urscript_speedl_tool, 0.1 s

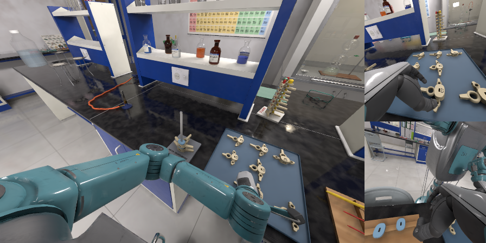R 486 407 37, 21 91 -37, -92 6 -39, 28, tips 16 17 106, 16 77 107, 6 43 74. L 250 471 173, 49 87 -2, -4 0 -100, 32, tips 15 -15 124, 15 -79 125, 7 -44 74. Base. Head 23 40. Camera 527, 0 64 77, 100 0 0

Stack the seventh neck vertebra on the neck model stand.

speedl(in_tool([0.053, -0.044, 0.036, -0.10, 0.01, -0.18]), a=5) # right
rq_move(181) # right
set_thumb([0.000, 0.000, 0.000]) # right
set_index([0.000, 0.000, 0.000]) # right
set_middle([0.000, 0.000, 0.000]) # right
speedl(in_tool([0.000, 0.000, 0.000, 0.00, 0.00, 0.00]), a=5) # left
rq_move(172) # left
set_thumb([0.000, 0.000, 0.000]) # left
set_index([0.000, 0.000, 0.000]) # left
set_middle([0.000, 0.000, 0.000]) # left
set_base([0.000, 0.000, 0.00])
set_head([0.00, 0.00])
